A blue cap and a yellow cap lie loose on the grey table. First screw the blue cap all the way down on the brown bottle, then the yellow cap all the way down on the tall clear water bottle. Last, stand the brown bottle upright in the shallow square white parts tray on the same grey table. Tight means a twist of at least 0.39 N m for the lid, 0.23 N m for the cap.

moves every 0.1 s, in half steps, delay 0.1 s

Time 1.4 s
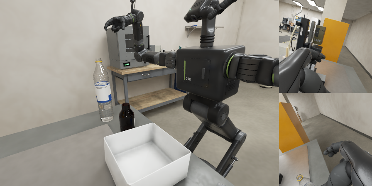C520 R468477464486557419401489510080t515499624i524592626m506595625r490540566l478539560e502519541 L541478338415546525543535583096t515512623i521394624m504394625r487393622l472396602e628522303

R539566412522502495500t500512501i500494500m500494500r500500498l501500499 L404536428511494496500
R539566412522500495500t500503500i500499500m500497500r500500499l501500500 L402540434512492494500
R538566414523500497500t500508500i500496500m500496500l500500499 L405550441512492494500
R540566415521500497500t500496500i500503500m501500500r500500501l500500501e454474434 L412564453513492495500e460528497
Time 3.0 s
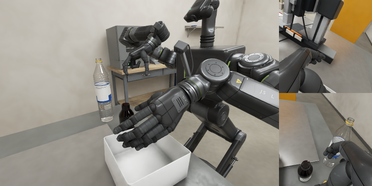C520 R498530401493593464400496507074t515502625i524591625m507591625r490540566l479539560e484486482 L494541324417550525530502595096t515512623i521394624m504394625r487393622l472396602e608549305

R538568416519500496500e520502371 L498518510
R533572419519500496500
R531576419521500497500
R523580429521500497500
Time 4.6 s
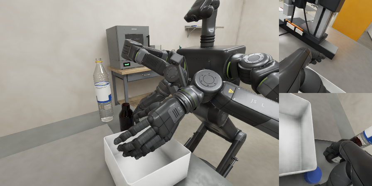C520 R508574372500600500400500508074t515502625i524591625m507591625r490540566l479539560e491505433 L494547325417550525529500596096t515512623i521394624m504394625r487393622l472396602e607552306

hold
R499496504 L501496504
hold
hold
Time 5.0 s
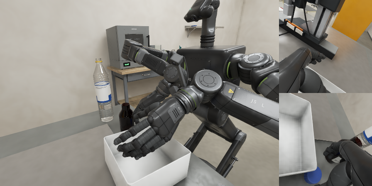C520 R508575372500600500400500508074t515502625i524591625m507591625r490540566l479539560e491505433 L493547325417550525529500596096t515512623i521394624m504394625r487393622l472396602e607552306

L499496504
hold
R503502503t500501500i500497500m500497500
R507522504t500506500i500491500m500491500e495530495 L501498502
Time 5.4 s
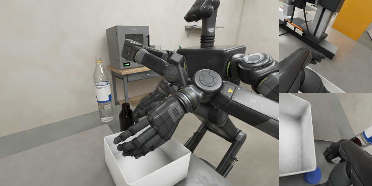C520 R508574372500600500400500508074t515502625i524591625m507591625r490540566l479539560e491505433 L493547325417550525529500596096t515512623i521394624m504394625r487393622l472396602e607552306

R512544503t500510500i500488500m500488500e492558490
R512556503i500488500m500488500e493574488
R508554502t500509500i500488500m500488500e494570492
R505542503t500509500i500495500m500495500e495558497
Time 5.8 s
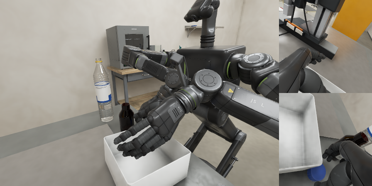C520 R509583372500600501400500508052t515511625i524578625m507578625r490540566l479539560e490517432 L493547325417550525529500596096t515512623i521394624m504394625r487393622l472396602e607552306

R503530503t500509500i500495500m500495500e499542496
Rt500506499i500496499m499496499r500500499l500500499e500522498
Rt502521495i499487497m499487496r500500497l500500497
Rt503536488i498481494m499480492l501500497
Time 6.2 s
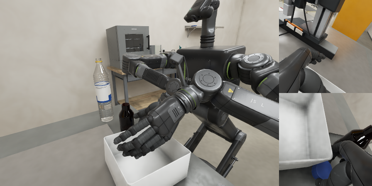C520 R510588372500600500400500508041t515517625i524572625m506573625r490540566l478539559e489522432 L493547325417550525529500596096t515512623i521394624m504394625r487393622l472396602e607552306

Rt504539487i498480495m499480492r500500497
Rt503537488i498480495m499479493r500500497l501501497
Rt502531491i498483496m500482494
Rm500483495r500500497
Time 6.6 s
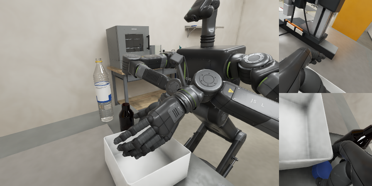C520 R510588372500600500400500508038t515518624i524571625m505571625r490540563l479539556e489522432 L493547325417550525529500596096t515512623i521394624m504394625r487393622l472396602e607552306

R501496506t502526493i498486496m500485495r500500497l500500498
R501478515t501519496i498489498m500488497l500500498e499472504
R502454525t500514498i499492499m500491498r500501497l500500498e497438514
R503434533t500507499i499496500m500494499l500501498e499410520
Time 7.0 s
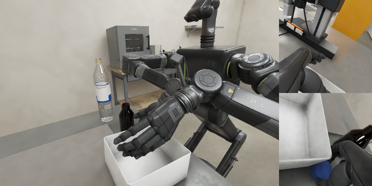C520 R510586374500600500400500508039t515517624i524570625m506571625r490540559l479540553e489517433 L493547325417550525529500596096t515512623i521394624m504394625r487393622l472396602e607552306

R505426540500496500500t500506500i500497500m500495499e500414527
R509426543500488500500t500505499m500496499r500502500l500501500e497420538
R514428544500478500500t500509499m500495499
R517438543500468500500t500512498i499496499m500494498r500502499
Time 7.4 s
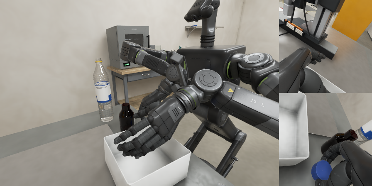C520 R511574380500600500400500505041t515515625i524570626m506571626r490541557l478541552e489505438 L494547325417550525529500596096t515512623i521394624m504394625r487393622l472396602e607552307

R518448537500462500500t501514498i499494499m500493498l500500499
R510454527500460500500t501515498i499494498
R501456521500460500500
R490458516500460500500
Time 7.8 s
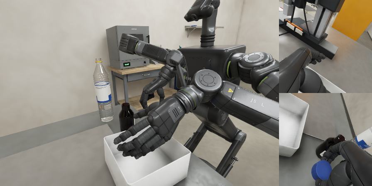C520 R514563387500600500402500481040t515516624i524570626m506571626r490543557l478541551e486496447 L493547325417550525529500596096t515512623i521394624m504394625r487393622l472396602e607552307

R483458512500458498500t501516498i499493499m500492498r499500499l500501500
R475458509500458500500t501518497m500491497
R472456508500458500500i499492498
R468458505500460500500t501517497i499492498
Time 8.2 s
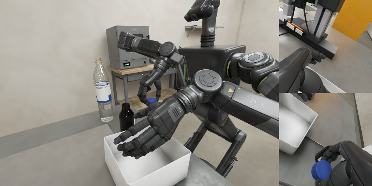C520 R510554389500600500412500452040t515516624i524570626m506571626r490543556l478542551e482494463 L493547325417550525529500596096t515512623i521394624m504394625r487393622l472396602e607552307

R467458503500458498500t501515498i499493498 L502500509
R463460502500458500500m500492497 L504506534500496500500
R460462503500458500500 L508512563501494502500
R460464503500460500500t501516497 L512516591501492504500
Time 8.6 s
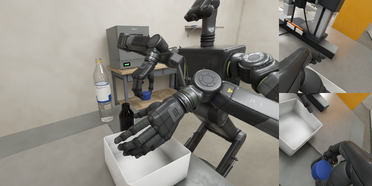C520 R503547389500600500429500429040t515516624i524570625m507570625r489543556l478542551e479496476 L494548329417550524527500596096t515512623i521394624m504394625r487393622l472396602e604554308

R459466501500460500500t501516498 L514518606501490504500
R457470498498458500500t501519497i499492498m499491497 L515516614501490504500e416546536
R453476497498458500500t502521496i499491498m499489497 L514512616501488504500e404542543
R453484497498458500500t502524495i498490498m499488496 L513506614499488504500
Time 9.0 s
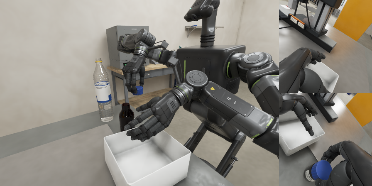C520 R496541388500600501448501415040t515516624i524570625m507570625r489543556l478542551e478499483 L496551345414547520522500598096t515512623i521394624m504394625r487393622l472396602e595561312

R458488496500460502500t502523495m500488496 L513496612499490504500
R470498497500466502500t501522496 L512494591501492502500
R480504497500474502500t501520496m500489496 L510490574501494502500
R488508497498478500500t501519497i499490498 L506488561499496504500e449562589
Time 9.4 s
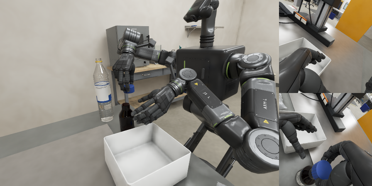C520 R487540388500600500474500404039t515516624i523570625m506570625r489543556l478542551e477505487 L499551367412545513515500599096t515512623i521394624m504394625r487393622l472396602e573568326

R490510498498478500500t500513499i500494499m500492498e497514505 L506484563499496504500e467622659
R490518498500476500500t500512499m500493498 L511482576501492502500e477644723
R494524501500474500500 L514478591501486502500e480606738
R498526501500476500500i499495499 L518490599501482506500e493560698
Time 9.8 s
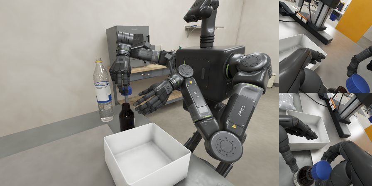C520 R485543387500600500489500401040t515515625i524570626m506570625r489543556l478542551e476508488 L500548380410543510511500599096t515512623i521394624m504394625r487393622l472396602e567590362

R500520500500480500500m500494498 L520512589500480508500e512534634
Rt501512498i499496499 L521548544500482508500e535528537
R505502497500496500500 L515576497501486506500e548524460
L507586469501490504500e565528443
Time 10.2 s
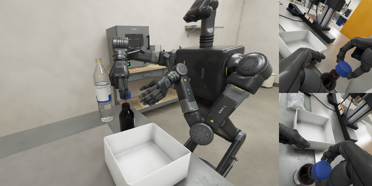C520 R484546388500600500500500400040t515515625i524570626m506570625r489543556l478542551e475511487 L503551394408540500500500600096t515512623i521394624m504394625r487393622l472396602e569594378

Rt500513498i499494499m500493498 L500574471501494502500e571532475
Rt500515498i499493499m500492498 L499544485e551524502
R501498502t501516497i499493498m500491497
L502500499
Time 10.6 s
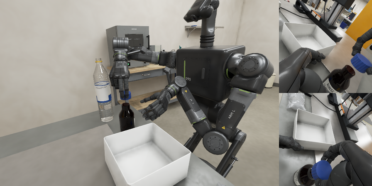C520 R484546387500600500500500400040t515516624i524570626m506571626r489543556l478542551e475511488 L503565389408538496495499600096t515512623i521394624m504394625r487393622l472396602e581600371

Rt501515498m500492497
hold
Rt501518497i499492498m500491497 L502498499
Rt501520497
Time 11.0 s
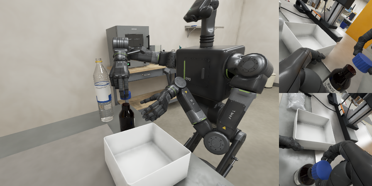C520 R484546387500600500500500400040t515515624i524570625m507570625r489543556l478542551e475511488 L503565389408538496495499600096t515512623i521394624m504394625r487393622l472396602e582600371

R505498497m500490497 L503498497
R505498495
Rt501519497
R504498499
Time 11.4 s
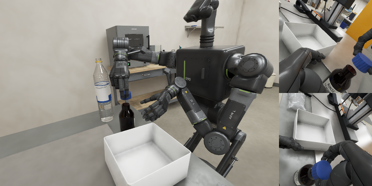C520 R485546387500600500500500400039t515516624i524570625m507570625r489543556l478542551e475511487 L503565389408538495495500600096t515512623i521394624m504394625r487393622l472396602e582600371

Rt501517497i499493499m499491497
hold
L502502499
Rt501516498 L497516495e522510511
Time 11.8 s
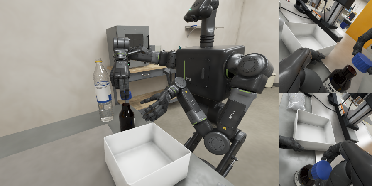C520 R485546387500600500500500400039t515516624i524570625m506570625r489543556l478542551e475511487 L503565389408538496495500600096t515512623i521394624m504394625r487393622l472396602e582600371

Rt501515498m500492498 L491526494e533516518
R502498499i499494499 L493522494e527512517
hold
Rt501514498
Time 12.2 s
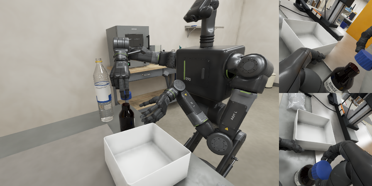C520 R485546387500600500500500400040t515516624i524570626m506570626r489543556l478542551e475511487 L502569388408538496495499600096t515512623i521394624m504394625r487393622l472396602e586602373

hold
Rt500513498m500493497 L502498500t500499500i500501500m500501500r500501500l500501500
L488504499500498502500t500496501i500505501m500505500r500505500l500503502
L466512496i500505501
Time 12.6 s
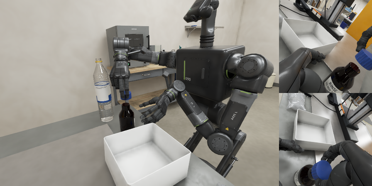C520 R485546387500600500500500400040t515515624i524570626m506570626r489543556l478542551e475511487 L502569388408538496495499600096t515512623i521395624m504394625r487393622l472396602e586602373

Rt501514498 L442520493t500492501i500507501m500505500r500505500
Rt501516498i499493498m500492498 L430524492500500502500m500505500r500505500l500502501e468486488
L430526494t500497500i500501500m500501500r500505500l500504502e460480478
L431526494t500487502i500506501m500504500e456478476
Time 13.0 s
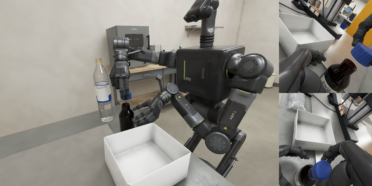C520 R485546387500600500500500400040t515516624i524570625m506570625r489543556l478542551e475511487 L490574387407537494494500600086t515503624i521403626m504401625r488401622l472399604e581600372

Rm500491497 L446522496t500499500i500501500l501500500e462478479
L460516497t500489501i500505501m500504500l500501501e465478475
L478508497t500506499i500498499m500501500e476482478
hold
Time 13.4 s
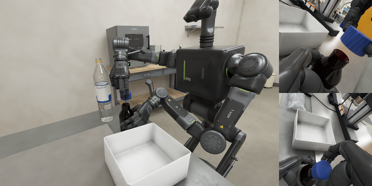C520 R485547387500600500500500400040t515515624i524570625m507570625r489543556l478542551e475511487 L479578386407537494494500600076t515496625i521406626m504404625r488403622l472402605e574596368

Lm500499500
hold
hold
R500504498 Lt500497500i500505500m500504500r500504500l501501500
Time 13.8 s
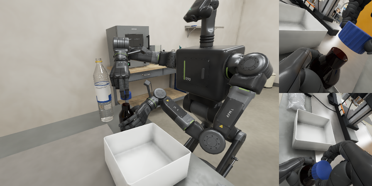C520 R485546387500600500500500400040t515515624i524570625m507570625r489543556l478542551e475511487 L479578386407537495494500600084t515503625i521404625m504404625r488403622l472403606e574596368

R499510498 Lt500492500i500510500m500510500r500510500l501506502
R499514498 Lt500489500i500513500m500512500r500512500l501507503
R500512498 Lt500490500i500513500m500512500r500512500l500510503
R500510498500498502500 Lt500490500i500513500m500512500r500512500l500513502
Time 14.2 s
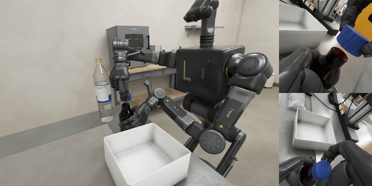C520 R484548387500600500500500400040t515515624i524570625m507570625r489543556l478542551e475512487 L479578386407537495494500600068t515496625i521413625m504412625r488412622l473407608e574596368

R500510498 Lt500491500i500511500m500512500r500504500l500513500
R500508498 Lt500494500i500502500m500500499r500501500l500506500
R500508498 Lt501475497i500507499m500501499r500503499l500499500
Lt502459491i500514497m500505498r500505499l501502500
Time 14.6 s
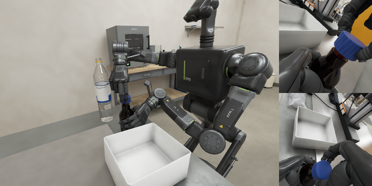C520 R484551386500600500501500400040t515515624i524570625m507570625r489543556l478542551e475513487 L479578386407537495494500600054t516492625i521424625m504422626r487418622l472418609e574596368

Lt502458489i499519496m500510498r500506499l501503500
Lt501458487i499524494m500516496r501507499
Lr501508499l501505501
Lt501460488l501506501
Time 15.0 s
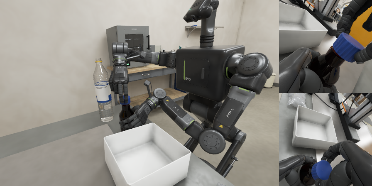C520 R483552386500600500501500400040t515515624i524570625m507570625r489543556l478542551e475514487 L479578386407537494494500600047t517485624i520425624m504421625r487418621l472416609e574596367

Lm501514497
Lt500460488i500522496l501504501
R505498497
R508498494
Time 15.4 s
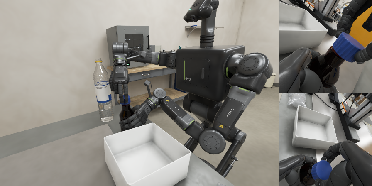C520 R483552386500600500501500400040t515515624i524570625m507570625r489543556l478542551e475514487 L479578386407537494494500600047t517485623i521425624m505422625r488418621l472417609e574596367

R508500492
R508504494 Ll501503500
R505508497
R504510499
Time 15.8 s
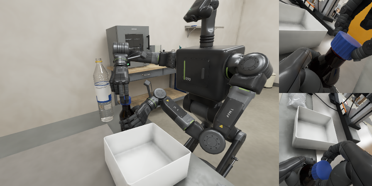C520 R484552385500600500501500400040t515515624i524570625m507570625r489543556l478542551e475514486 L479578386407537494494500600047t516486623i521425624m505422625r488418621l472416609e574596368

R504512501
R504512499 Ll501504501
R502510499t502517497
R502510499
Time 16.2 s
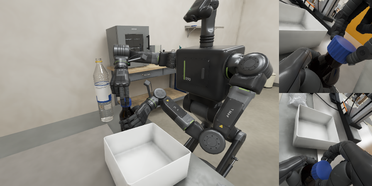C520 R484555385500600500501500400040t515515624i524570625m507570625r489543556l478542551e475515486 L479578386407537494494500600047t516486623i521425624m505422625r488418621l473416609e574596368

R502510500
R504510501 Lt500459488l502503500
R502508499i499492498
R502506499
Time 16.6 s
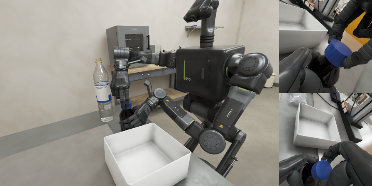C520 R484557385500600500501500400040t516516624i524570625m507570625r489543556l478542551e475516486 L479578386407537494494500600047t516486623i521425624m505422625r488418621l473416609e574596368

Rt501519497m500491497
R504500499t501523496i499490498m499489497
Rt502527494i498488497m499487495
Rt502528494
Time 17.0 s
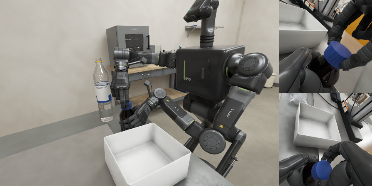C520 R484558385500600500501500400039t516515624i524569625m506570625r489543556l478542551e475516486 L479578386407537495494500600047t515486623i521425624m505422625r488418621l473416609e574596367

R502500499500524500500t503536490i498484495m500483493
R502502499502558500500t503537489
R502502499502588500500t503538489i498483495m499482493e501484480
R500500498500602500500t503535490
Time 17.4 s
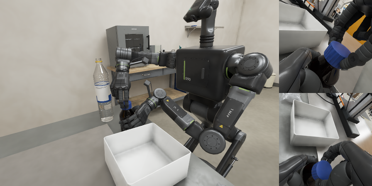C520 R484558385500600501478501402038t515516624i524568625m507569625r489543556l478542551e475514485 L479578386407537495494500600047t515486623i521425624m505422625r488418621l473416609e574596367

R500500498500610502500t503533492i498485496m499484494
R499500498500616502500t503529493i499487497m500486495
R500500498500618502500t503525495i499489498m500487496e514462405
R500500500500618500500t503522496i499491498m500489497
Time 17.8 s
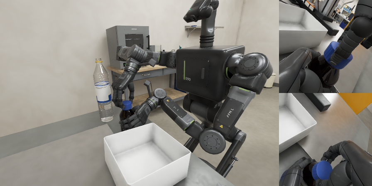C520 R484558385500600500419501442038t514516624i524568625m506569625r489543556l478542551e476509472 L479578386407537495494500600047t515486623i521425624m505422625r488418621l473416609e574596367

R502502500502618500500t504518497i498493498m500490497e535446395 Lt502459489m499513496l500504501
R504502501502620500500t504515498i499494499m500492498e551420397
R503502503504618501500t504514499i499495499e560420401
R503502503502620500500t504522497i499492498m500489497e562436410
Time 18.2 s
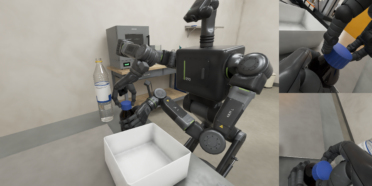C520 R483558386501600500400501506039t514515624i523569625m506570625r489543556l478542551e481500458 L479578386407537495494500600047t515486623i521425624m504422625r488418621l472416609e574596367

R503502503502620500500t504527495i498489497m500487496e558458419
R504502501500618500500t504528494i498488497e554472424
R504502501500618498500t504527494e539498437
R504500501500620498500t504525495i499489497
